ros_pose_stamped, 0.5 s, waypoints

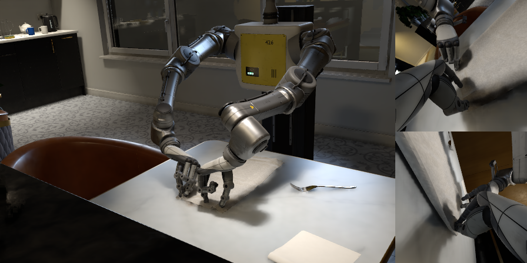R 828 138 18, 60 28 -75, -13 96 25, 0, tips 17 43 134, 18 59 135, 7 49 68, -11 47 60. L 826 251 24, 16 0 -99, -8 100 -1, 20, tips 15 -26 133, 16 -77 135, 7 -46 79, -11 -43 70. Camera 1631 878 588, -72 -61 -33, -62 78 -6
right_pose: {position: {x: 0.8276, y: 0.1380, z: 0.0183}, orientation: {x: -0.021, y: 0.934, z: 0.143, w: 0.326}}
right_gripper: {position: 0.0000}
right_thumb: {thumb_x: 0.0173, thumb_y: 0.0431, thumb_z: 0.1342}
right_index: {index_x: 0.0176, index_y: 0.0585, index_z: 0.1349}
right_middle: {middle_x: 0.0068, middle_y: 0.0488, middle_z: 0.0675}
right_ring: {ring_x: -0.0109, ring_y: 0.0469, ring_z: 0.0604}
left_pose: {position: {x: 0.8264, y: 0.2506, z: 0.0241}, orientation: {x: -0.038, y: 0.996, z: -0.004, w: 0.079}}
left_gripper: {position: 0.0197}
left_thumb: {thumb_x: 0.0145, thumb_y: -0.0257, thumb_z: 0.1335}
left_index: {index_x: 0.0162, index_y: -0.0772, index_z: 0.1352}
left_middle: {middle_x: 0.0070, middle_y: -0.0460, middle_z: 0.0786}
left_ring: {ring_x: -0.0108, ring_y: -0.0433, ring_z: 0.0700}

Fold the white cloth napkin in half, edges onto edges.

right_pose: {position: {x: 0.8278, y: 0.1376, z: 0.0183}, orientation: {x: -0.021, y: 0.934, z: 0.143, w: 0.326}}
right_thumb: {thumb_x: 0.0183, thumb_y: 0.0522, thumb_z: 0.1313}
right_index: {index_x: 0.0187, index_y: 0.0524, index_z: 0.1327}
right_middle: {middle_x: 0.0067, middle_y: 0.0480, middle_z: 0.0682}
right_ring: {ring_x: -0.0109, ring_y: 0.0470, ring_z: 0.0604}
left_pose: {position: {x: 0.8235, y: 0.2509, z: 0.0401}, orientation: {x: -0.038, y: 0.996, z: -0.005, w: 0.076}}
left_gripper: {position: 0.0253}
left_thumb: {thumb_x: 0.0142, thumb_y: -0.0222, thumb_z: 0.1336}
left_index: {index_x: 0.0160, index_y: -0.0796, index_z: 0.1353}
left_middle: {middle_x: 0.0069, middle_y: -0.0460, middle_z: 0.0796}
left_ring: {ring_x: -0.0108, ring_y: -0.0435, ring_z: 0.0716}
